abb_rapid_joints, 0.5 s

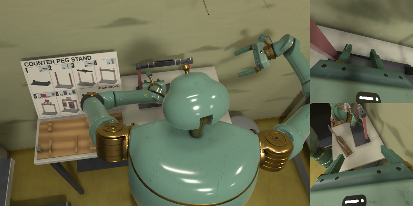R joints 77 50 -70 70 -77 94 70, 543 -237 230, -4 82 -57, 100 5 0, 110. L joints 60 31 -91 98 29 -90 -56, 557 158 38, 77 15 -62, 19 -98 0, 54. Torso joints 359. Base. Camera -277 90 1232, 51 3 -86, 6 -100 0
T_ROB_R: MoveAbsJ [76.5,50.3,-69.9,69.5,-77.4,94.2,70.1], vmax, fine, tool0;
T_ROB_R: g_MoveTo 110.0;
T_ROB_L: MoveAbsJ [59.8,31.5,-90.9,98.1,28.6,-89.8,-56.4], vmax, fine, tool0;
T_ROB_L: g_MoveTo 54.4;
Set_torso [359.4];
Set_base [0.0,0.0,0.0];

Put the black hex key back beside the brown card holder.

T_ROB_L: MoveAbsJ [59.7,31.2,-91.3,97.0,27.8,-88.6,-56.6], vmax, fine, tool0;
Set_base [-0.1,0.1,0.0];
